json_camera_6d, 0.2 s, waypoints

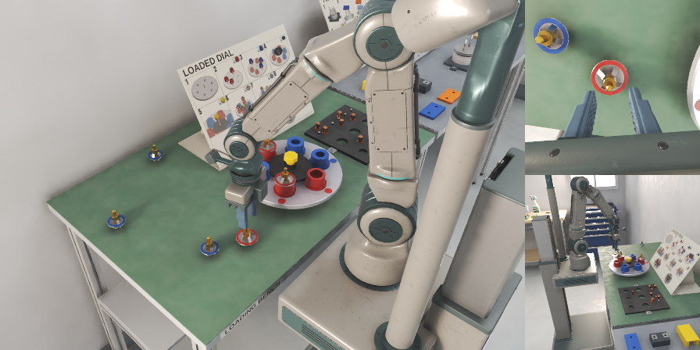R -34 97 1125, 1 76 65, 43 -59 68, 36. Base. Camera 885, 0 -76 -64
{"arm": {"position": [-0.034, 0.097, 1.125], "rotation": [-0.901, -0.274, 0.337, 0.434, -0.587, 0.683], "gripper": 0.036}, "base": [0.000, 0.000, 0.000]}

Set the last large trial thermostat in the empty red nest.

{"arm": {"position": [-0.035, 0.099, 1.125], "rotation": [-0.901, -0.275, 0.335, 0.433, -0.585, 0.686], "gripper": 0.036}, "base": [0.000, 0.000, 0.000]}
